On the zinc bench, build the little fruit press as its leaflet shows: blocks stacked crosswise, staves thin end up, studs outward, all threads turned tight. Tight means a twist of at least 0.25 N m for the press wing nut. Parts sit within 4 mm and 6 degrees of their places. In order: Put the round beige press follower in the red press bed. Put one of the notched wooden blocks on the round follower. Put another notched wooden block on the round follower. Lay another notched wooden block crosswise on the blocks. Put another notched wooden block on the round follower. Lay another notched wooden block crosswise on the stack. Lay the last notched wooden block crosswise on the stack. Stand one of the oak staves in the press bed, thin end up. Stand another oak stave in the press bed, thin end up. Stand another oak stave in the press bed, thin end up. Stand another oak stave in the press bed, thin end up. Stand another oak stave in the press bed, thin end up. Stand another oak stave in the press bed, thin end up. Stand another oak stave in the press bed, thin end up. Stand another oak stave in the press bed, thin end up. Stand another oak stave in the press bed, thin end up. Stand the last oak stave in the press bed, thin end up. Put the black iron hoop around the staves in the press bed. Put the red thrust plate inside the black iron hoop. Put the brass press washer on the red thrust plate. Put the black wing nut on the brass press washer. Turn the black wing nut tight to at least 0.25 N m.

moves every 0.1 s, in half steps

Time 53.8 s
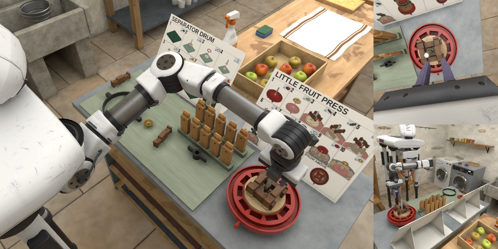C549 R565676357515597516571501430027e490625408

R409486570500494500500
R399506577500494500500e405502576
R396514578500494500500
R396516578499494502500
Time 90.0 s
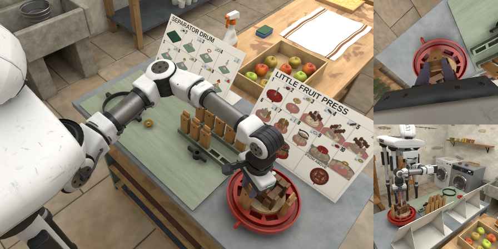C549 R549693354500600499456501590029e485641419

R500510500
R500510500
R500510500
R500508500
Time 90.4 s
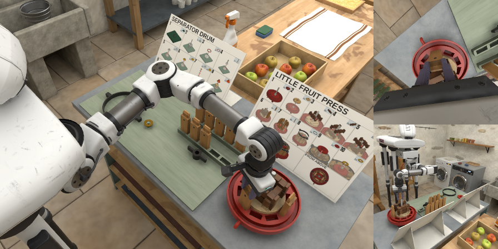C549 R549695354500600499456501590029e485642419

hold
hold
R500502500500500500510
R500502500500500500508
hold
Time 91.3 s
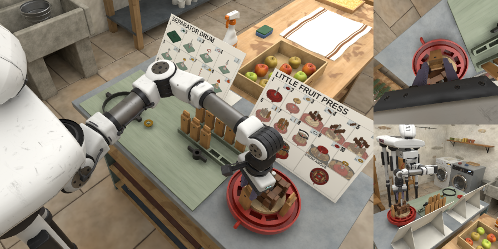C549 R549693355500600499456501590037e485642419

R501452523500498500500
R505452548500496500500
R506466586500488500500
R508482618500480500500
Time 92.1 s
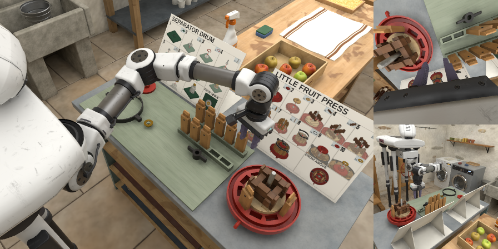C549 R553685396500600499437501577037e470639429

R508518625502480501500
R508528608502484501500
R505542568500490500500
R503552527
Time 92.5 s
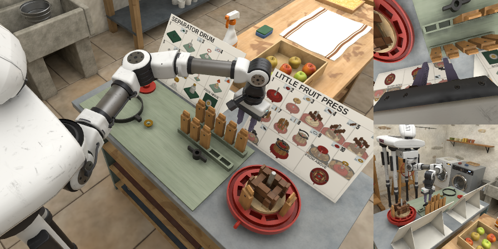C549 R554692415500600499429501571037e465642431

R501550506
R500544500
R501536498
R501530498
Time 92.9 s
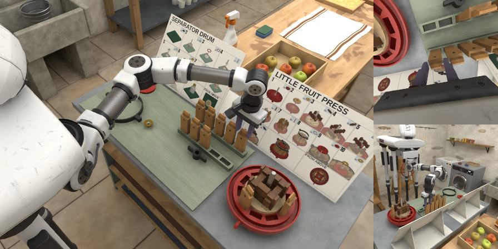C549 R554700416500600499429500571037e465647432

R501518498
R500506500
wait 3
R500500500500500500463
hold
hold
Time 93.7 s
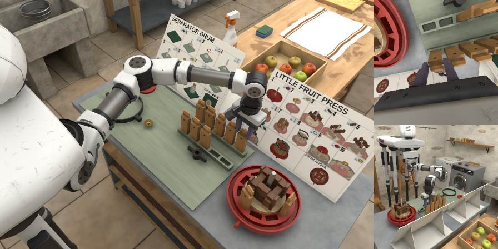C549 R554702416500600499429500571037e465648432

hold
hold
hold
R500490500
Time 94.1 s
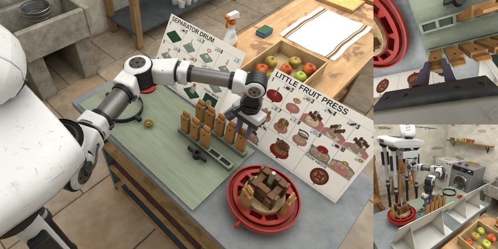C549 R554702416500600499429500571029e465648432

R500470500
R500448500
R500432497
R500414493500498500500
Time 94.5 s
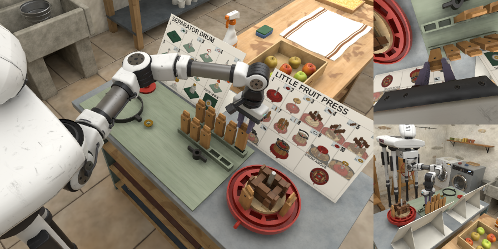C549 R554692415500600499429501571029e465643432

R503392485502494501500
R507382470502492501500
R511382451500490500500
R517394433500490500500
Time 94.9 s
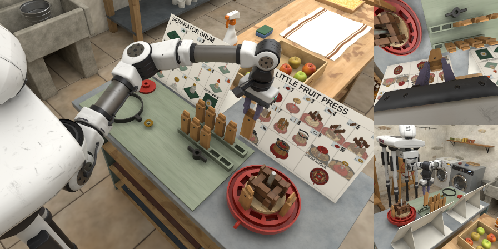C549 R555669409500600500426500567029e469631427

R525410414500490500500
R533428400500490500500
R540444391500490500500
R539460385500490500500
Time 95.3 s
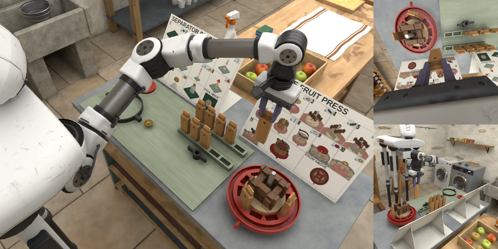C549 R561654392500600500422500562029e480622415

R534474379501490498500
R518484374500492497500
R496496373498492499500
R477522386498490499500
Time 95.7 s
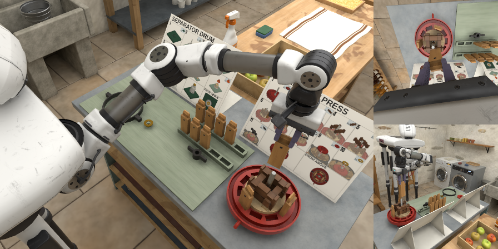C549 R565649362500600500417500556029e489618404

R466560408500490500500
R467594434500490500500
R475616457497492500500
R485620477497492500500
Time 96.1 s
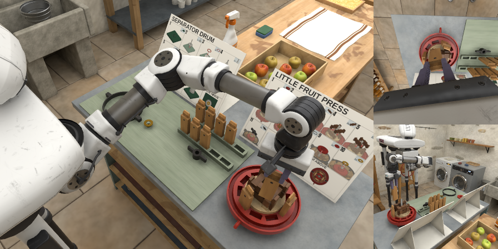C549 R559666347501600500413500550029e491623406

R491610489
R495586496500498500500
R498560499
R500534500
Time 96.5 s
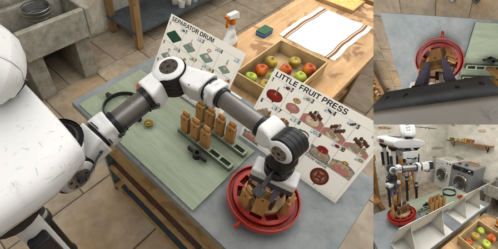C549 R558685345500600500412500547029e492632408

R500514500
hold
hold
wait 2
R500502500
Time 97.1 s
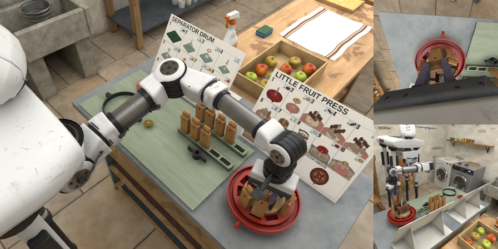C549 R558687345500600500412500547029e492633409

R499506502
R499510502499498502500
R500510500
R500510500
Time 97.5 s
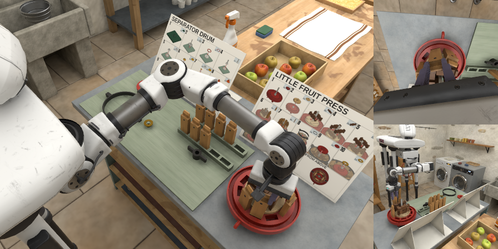C549 R558689346499600499412500547029e492634409

R500510500
R500510500
R500510500
R500510500
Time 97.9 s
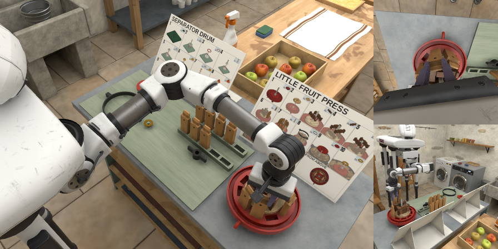C549 R558691346499600499412500547029e493635409

R500510500
R500510500
R500510500
R500510500
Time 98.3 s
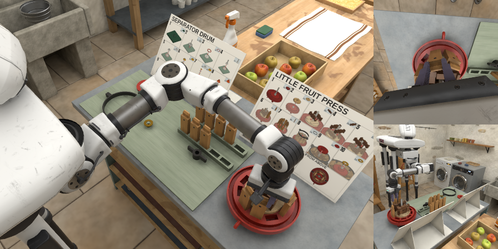C549 R558693346499600499412500547029e493636409

R500510500
R500510500
R500510500
R500508500
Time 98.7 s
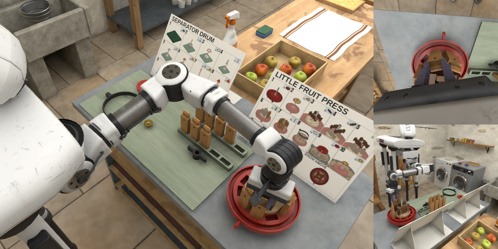C549 R558696346499600499412500547029e493637410

hold
hold
R500500500500502500510
R500500500500502500508
R500500500500500500500
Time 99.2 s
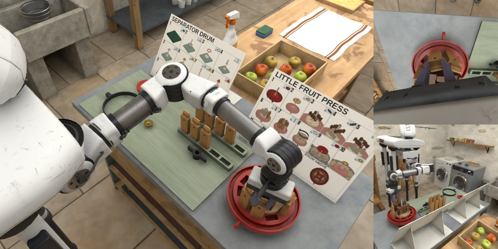C549 R558696346499600499412500547030e493637410

hold
R500496500
R500480500
R499458502
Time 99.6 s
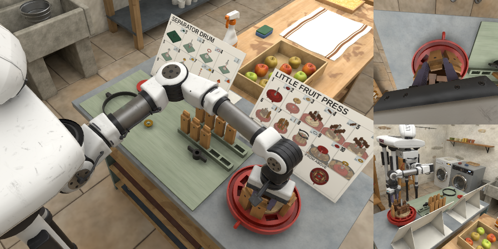C549 R558694346499600499412500547037e493636409

R499436509
R497424525500502500500
R490426562500506500500
R484438600500510500500
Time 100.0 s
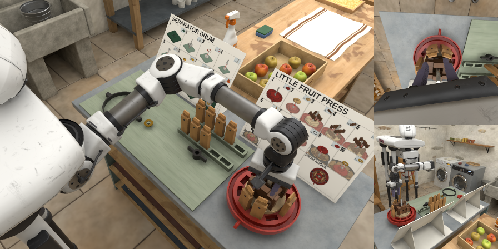C549 R557679352500600499413500549037e488630412

R479458623500512500500
R479474631500514500500
R478488632502514501500
R477496634502514501500
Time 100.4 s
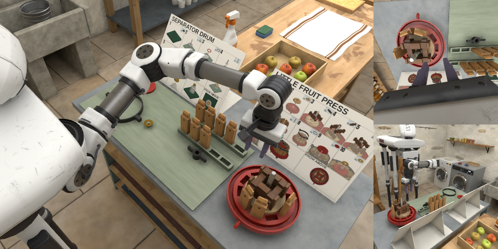C549 R552673379500600499418500557037e474629423

R477504634500514500500
R477512634500514500500
R479524631502512501500
R481536625502512501500
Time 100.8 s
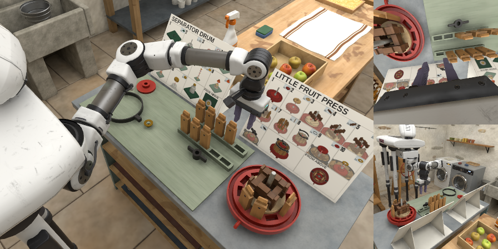C549 R548675407500600499424501565037e462634431

R483560604501512498500
R487578579501510498500
R493578544
R499566514
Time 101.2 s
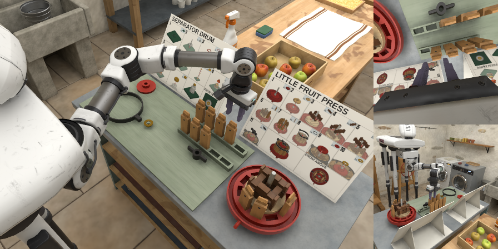C549 R545690425500600499429501570037e455642435

R500554500
R498544499
R500536500
R500530500
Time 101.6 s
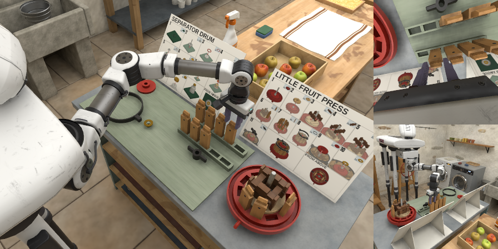C549 R545700425500600500429501570037e455647436

R500518500
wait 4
R500500500500500500463
hold
hold
hold
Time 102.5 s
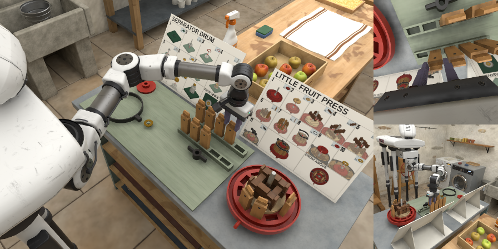C549 R545702425500600500429500570036e455648436

hold
hold
R500488500
R500468500
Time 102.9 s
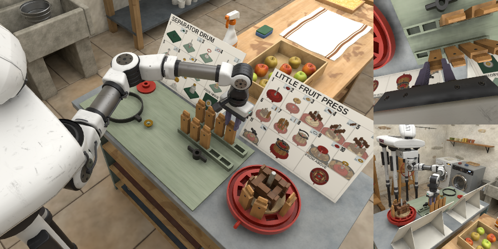C549 R545702425500600500429500570029e455648436

R500446500
R501428498
R501404496500494500500
R501382491500486500500
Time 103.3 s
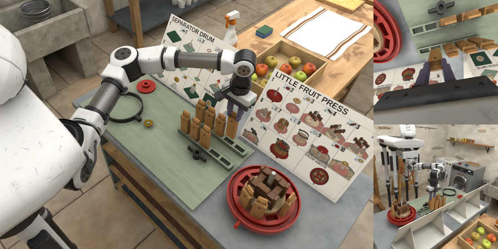C549 R545686425500600500427501569029e455640435

R507372480500480500500
R512370467500476500500
R517382446500474500500
R525398422500472500500
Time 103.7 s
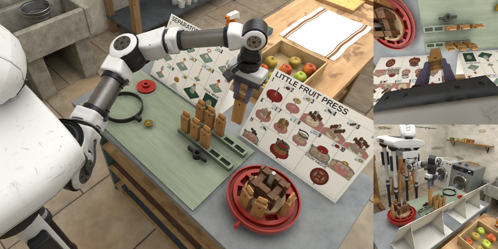C549 R547660417501600500417501556029e460626429

R531428399500472500500
R539460382500472500500
R540484373500472500500
R540494371500474500500
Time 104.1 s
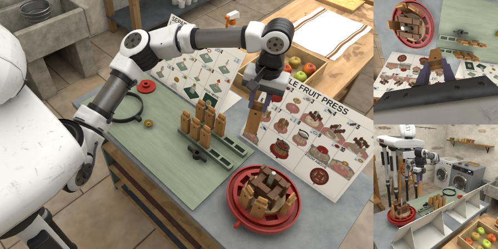C549 R555649393500600500407500537029e472618419

R540496371500474500500
R541496369498472499500
R543496370498472499500
R542496372498472499500
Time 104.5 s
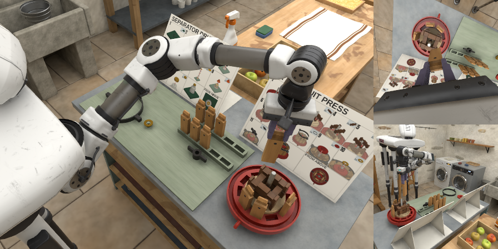C549 R563648366500600500402500518029e486615406

R536516383500474500500
R530550405500474500500
R522588437498472499500
R511616468498474499500
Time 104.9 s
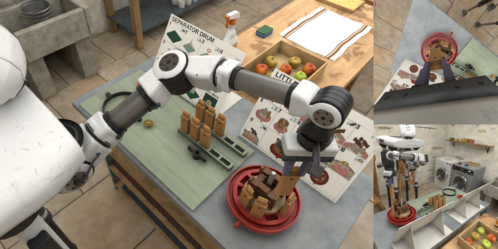C549 R569658345500600500400500498029e496617395

R504626488498478499500
R500618497498486499500
R498594499500492500500
R497566500
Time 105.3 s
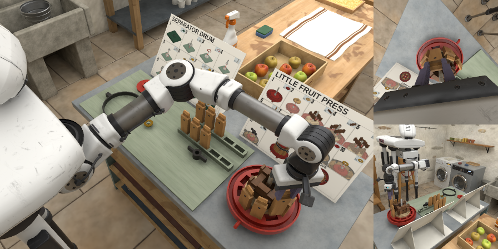C549 R570682344500600499401500486029e498627399

R500538500
hold
hold
hold
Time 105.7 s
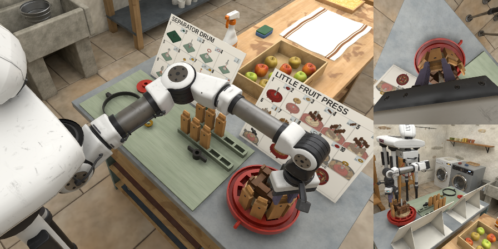C549 R570687344500600500401500486029e498629400

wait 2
R500502500
R498508499
R498512499
R500512500
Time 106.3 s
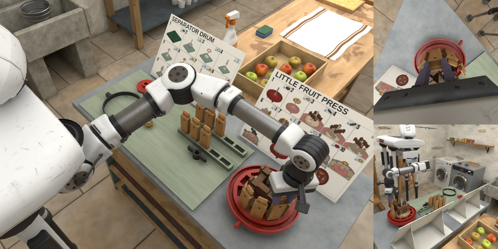C549 R570688343500600500401500486029e498630400

R500510500
R500510500
R500512500
R500512500
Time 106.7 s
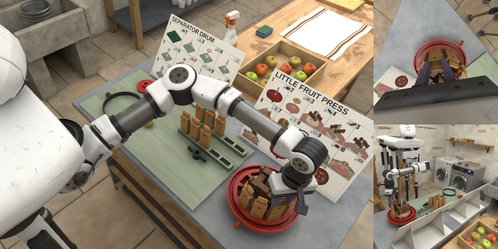C549 R570691343500600500401500486029e499631400

R500512500
R500512500
R500512500
R500512500
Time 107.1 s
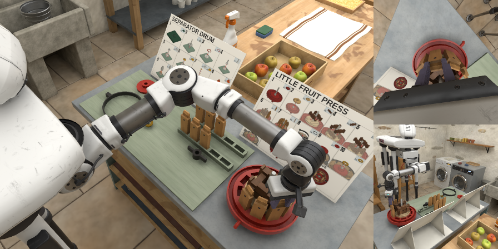C549 R570693343500600500401500486029e499632400

R500512500
R500510500
R500508500
hold
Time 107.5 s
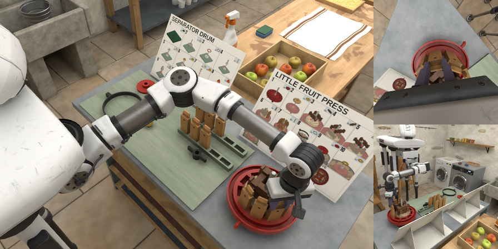C549 R570696343500600500401500486029e499633400

hold
R500500500500500500510
R500500500500500500508
hold
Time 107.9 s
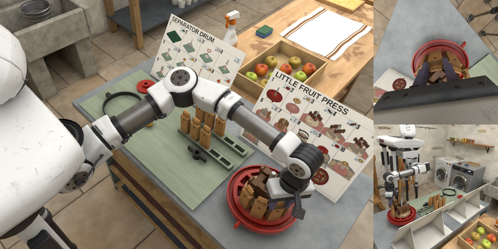C549 R570696343500600500401500486039e499633400

hold
R500496500
R500480500
R499460502
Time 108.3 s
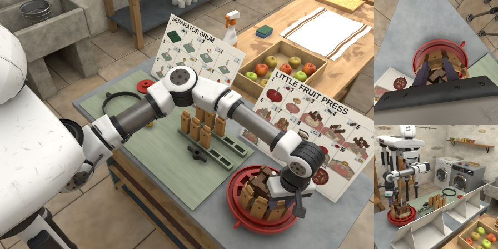C549 R570693343500600500401500486037e499633400

R495440506
R489428519500504500500
R469428549500518500500
R447438580500530500500
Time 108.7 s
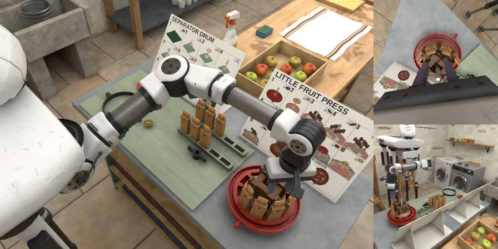C549 R565679351500600500400500494037e494626403

R434456600500534500500
R429472607500536500500
R428486609500538503500
R427494610500540503500
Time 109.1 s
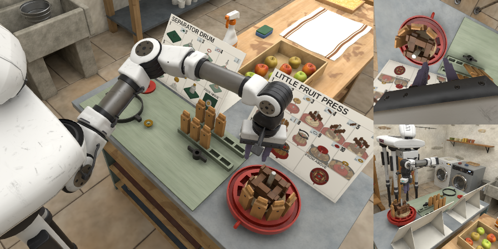C549 R551673373501600500402501521037e476624420

R426500612500540503500
R426504612500538500500
R427508610500538500500
R428516609500538503500
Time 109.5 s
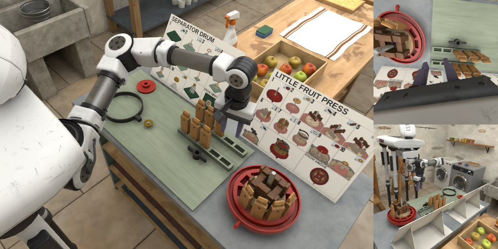C549 R535674397501600499412501548037e455629432

R429528607500540503500
R433542602502538501500
R445560582500530500500
R460574558500522500500
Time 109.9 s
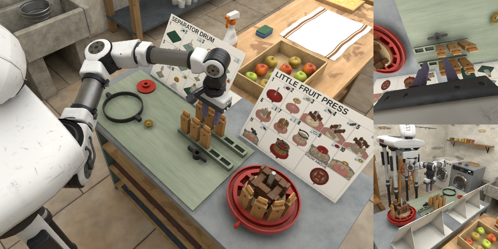C549 R523684416501600499427501568037e437638439

R479574532
R493562512502504501500
R500550500
R500542497
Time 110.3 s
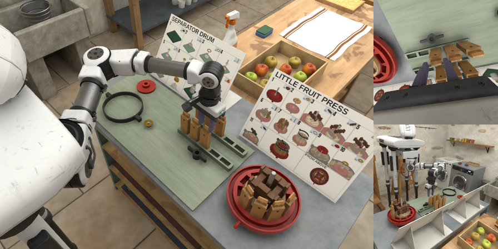C549 R521697419500600500429500571037e433646440

R500534500
R500528500
R500516500
R500506500
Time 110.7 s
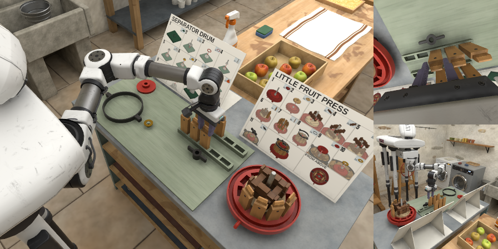C549 R521702419500600500429500570037e433648441

hold
hold
hold
R500500500500500500463
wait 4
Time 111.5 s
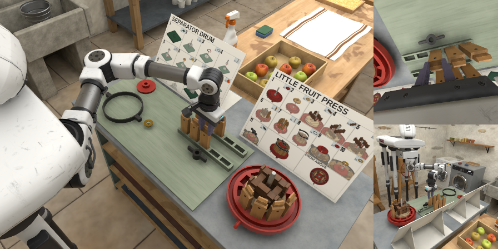C549 R521702419500600500429500570029e433648441

hold
R500490500
R500474500
R501454498
R502440497500502500500
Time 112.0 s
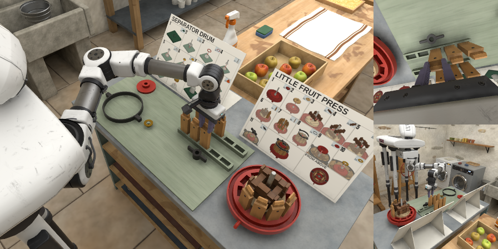C549 R521697419500600500429500570029e433646440

R512436477500514500500
R527436446500534500500
R543446417500550500500
R552464402500556500500
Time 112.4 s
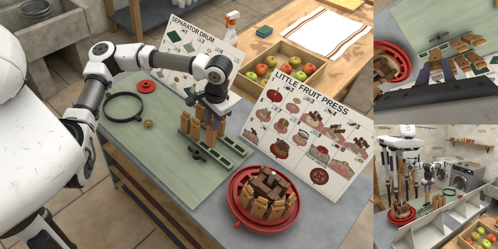C549 R526684408500600500446500584029e441639438

R555480394500558500500
R556490392500560500500
R556496392500560500500
R556500392500560500500
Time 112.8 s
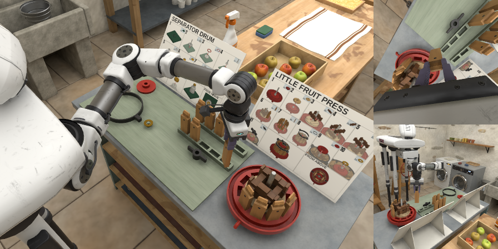C549 R538681386500600500487500599029e461638432

R551506399500552500500
R544514413498538499500
R531522441498524499500
R514528473
